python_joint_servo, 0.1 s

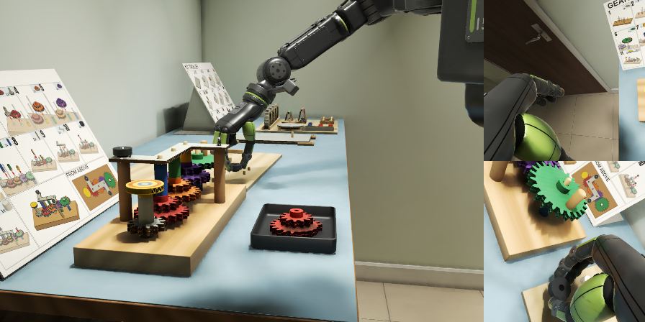R joints 83 111 -117 108 94 -21 -18, 291 -521 878, 0 0 -100, 99 12 0, 22, tips 15 29 124, 24 66 125, 7 66 125, -10 41 57, -22 40 52. L joints 107 6 -63 96 71 -115 81, 424 -45 1273, 0 0 -100, -100 0 0, 96, tips 15 12 123, 21 -106 124, 4 -106 125, -13 -107 122, -28 -104 102. Torso joints 476. Base. Camera 665 493 1108, -35 -91 -20, -93 36 0
right.servo_j([1.444, 1.931, -2.041, 1.882, 1.640, -0.366, -0.318])
right.gripper.move(0.022)
right.move_thumb(0.015, 0.029, 0.124)
right.move_index(0.024, 0.066, 0.125)
right.move_middle(0.007, 0.066, 0.125)
right.move_ring(-0.010, 0.041, 0.057)
right.move_little(-0.022, 0.040, 0.052)
left.servo_j([1.870, 0.101, -1.098, 1.667, 1.235, -2.014, 1.407])
left.gripper.move(0.096)
left.move_thumb(0.015, 0.012, 0.123)
left.move_index(0.021, -0.106, 0.124)
left.move_middle(0.004, -0.106, 0.125)
left.move_ring(-0.013, -0.107, 0.122)
left.move_little(-0.028, -0.104, 0.102)
torso.move(0.476)
base.move(0.000, 0.000, 0.000)

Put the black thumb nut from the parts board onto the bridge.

right.servo_j([1.559, 1.941, -2.031, 1.835, 1.919, -0.568, -0.760])
right.gripper.move(0.007)
right.move_thumb(0.015, 0.043, 0.120)
right.move_index(0.023, 0.058, 0.123)
right.move_middle(0.006, 0.059, 0.122)
right.move_little(-0.021, 0.040, 0.052)
left.servo_j([1.873, 0.101, -1.096, 1.665, 1.237, -2.015, 1.406])
torso.move(0.473)
